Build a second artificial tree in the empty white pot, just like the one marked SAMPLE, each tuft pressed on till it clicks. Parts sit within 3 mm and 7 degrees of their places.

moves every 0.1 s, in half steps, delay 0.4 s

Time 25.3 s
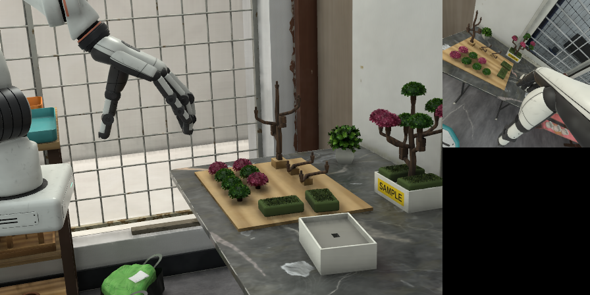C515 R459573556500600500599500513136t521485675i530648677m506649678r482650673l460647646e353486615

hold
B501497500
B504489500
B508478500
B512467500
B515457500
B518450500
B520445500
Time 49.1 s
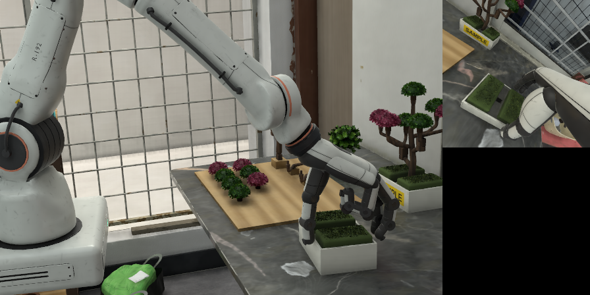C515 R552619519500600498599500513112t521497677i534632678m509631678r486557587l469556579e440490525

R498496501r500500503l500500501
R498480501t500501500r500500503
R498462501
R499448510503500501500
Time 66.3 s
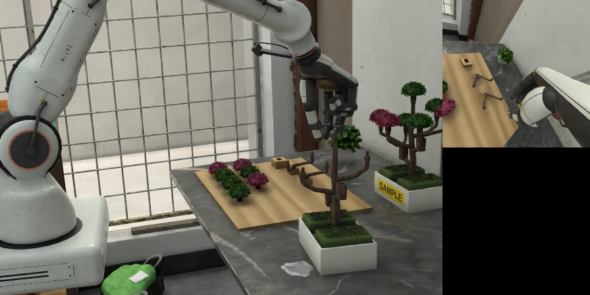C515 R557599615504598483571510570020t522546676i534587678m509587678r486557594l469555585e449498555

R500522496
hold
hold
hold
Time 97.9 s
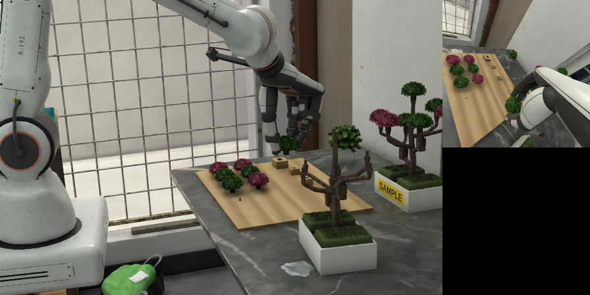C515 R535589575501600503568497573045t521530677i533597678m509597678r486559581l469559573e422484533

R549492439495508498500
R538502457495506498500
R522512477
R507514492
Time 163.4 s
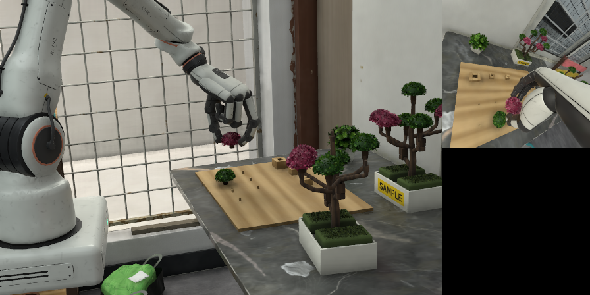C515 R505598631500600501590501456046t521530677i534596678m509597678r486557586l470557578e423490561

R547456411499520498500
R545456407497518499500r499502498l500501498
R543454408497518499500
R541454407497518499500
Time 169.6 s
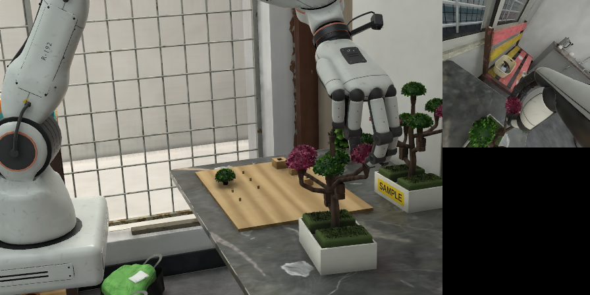C515 R559577508501600502531502405046t521530677i534596678m509597678r486561579l469559572e442491533

R497496499
hold
hold
R497500499
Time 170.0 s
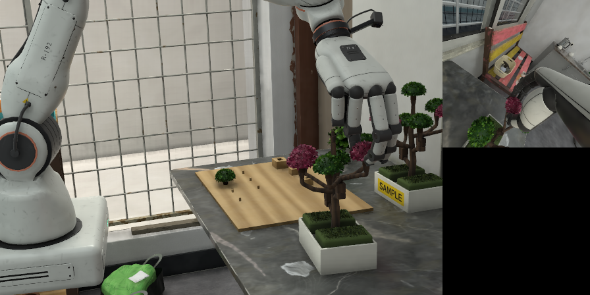C515 R559576508501600502531501405046t521530677i534596678m508597678r486561579l469559572e442491533

R497504499
hold
R500502500t501511498i500495499m500494498
Rt500504500i500498500m500498500
R498500501t500499500i500501500m500501500
Rt500499500i500501500m500501500
Rt500499500i500502500m500502500
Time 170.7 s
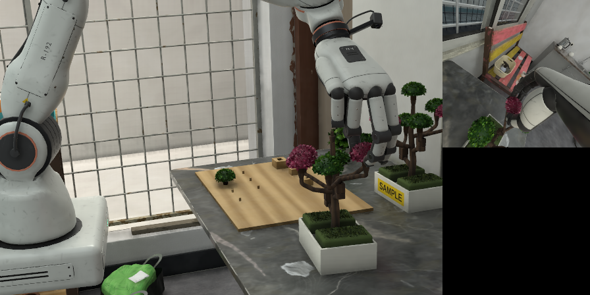C515 R559577508501600502531501405046t521530677i534596678m508597678r486561579l469559572e442491533

Rt500498500i500502500m500502500
Rt500495500i499507500m500507500r500499502l500499502
Ri499508500m500508500r500496504
Rt501499500r500498508l501497507
Rm500502500r500499506l501498504
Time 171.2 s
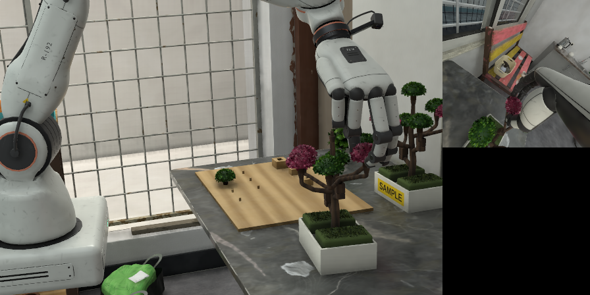C515 R559577509501600502531502405050t521528677i534599678m508600678r486561579l469559572e442491533

R497496499t500502500r500500504l501498507
R497480499r500500503l501499506
R497462499r500500503
R494448506r500500503
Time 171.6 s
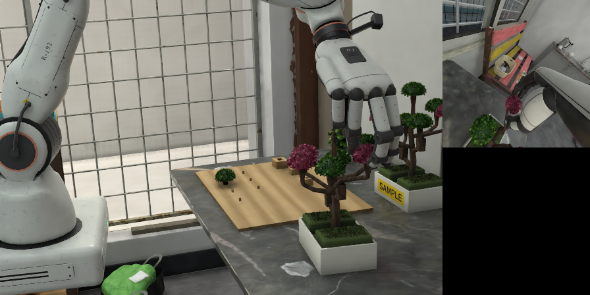C515 R559577509501600502531502405062t521524677i533607678m508608678r486558586l469557577e442491533

R489444517500498500500r500500503l500500501
R477448546501494502500r500500503
R465462574501492502500
R456476595501492502500
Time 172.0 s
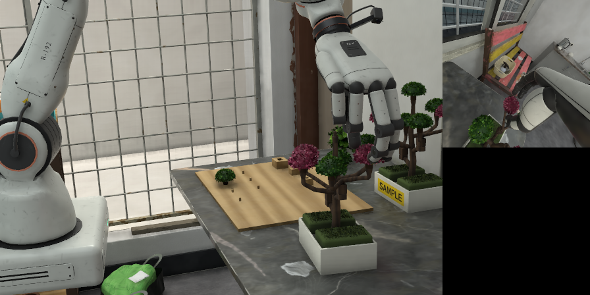C515 R559572509501600502531502405060t521526677i533607678m508608678r486558590l470555584e441490533

R451492599501492502500
R450502600501492502500
R451510599504492503500
R451516599504492503500
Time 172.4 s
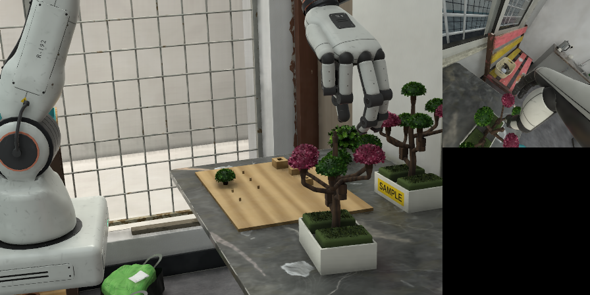C515 R554562521501600502535502406060t521526677i533607678m508608678r486557594l470555584e434487536

R451522599504492503500
R453528598504492503500
R457532596502492504500
R457536594502492504500
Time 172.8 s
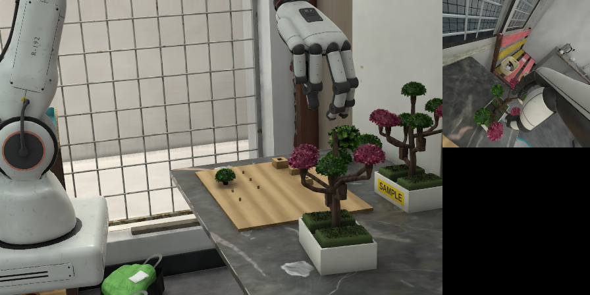C515 R544563543501600502540502408060t521526677i533607678m508608678r486558594l470555584e427486539

R457538592501494502500
R455540588503494501500
R453542585503492501500
R453544585501492502500
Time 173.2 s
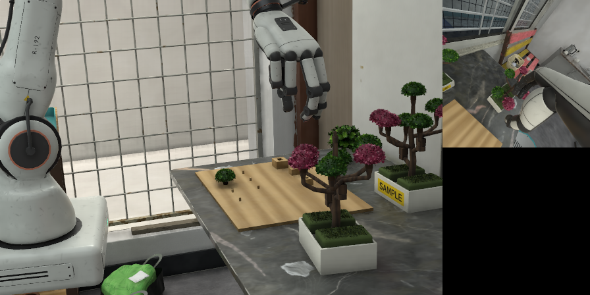C515 R535569564500600503545503411060t521526677i533607678m508608678r486558594l470555584e425485543

R454544584501492502500
R453544585501492502500
R449546587500492500500
R452544583502492499500
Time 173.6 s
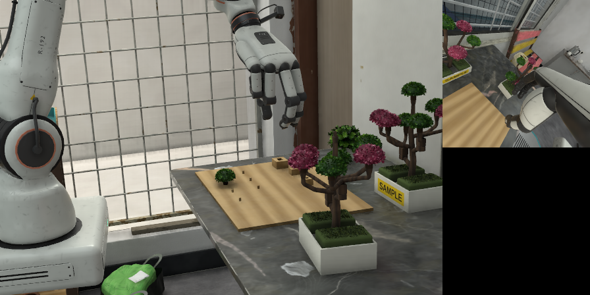C515 R525578584500600502550502413060t521526677i533607678m508608678r486558594l470555584e426487548

R453544580503492501500
R454544579501490502500
R455546581500490500500
R454550579502492499500
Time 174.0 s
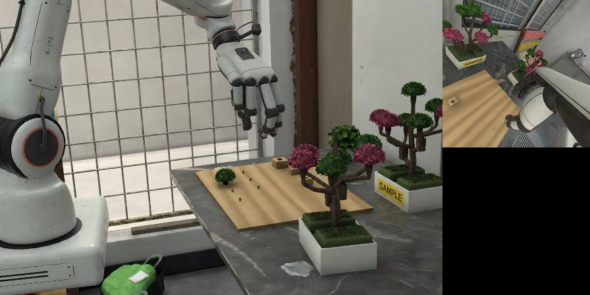C515 R515588603500600501555501416060t521526677i533607678m508608678r486558594l470555584e427489557

R454554579503492501500
R460560569501492502500
R470562555
R483556532503496501500
